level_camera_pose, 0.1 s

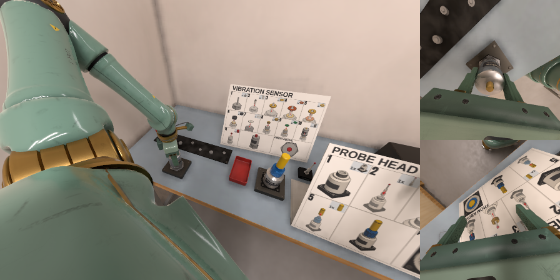R 516 296 80, 0 100 0, -71 0 71, 110. L -149 470 368, 0 100 1, 30 1 -95, 53. Base. Head 48 45. Camera 546, 0 71 71, 100 0 0
R629574270500600500429500571110 L463618342500600501530501405053 B500500500 E500500

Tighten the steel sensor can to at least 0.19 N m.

L463617342500600502530502405046
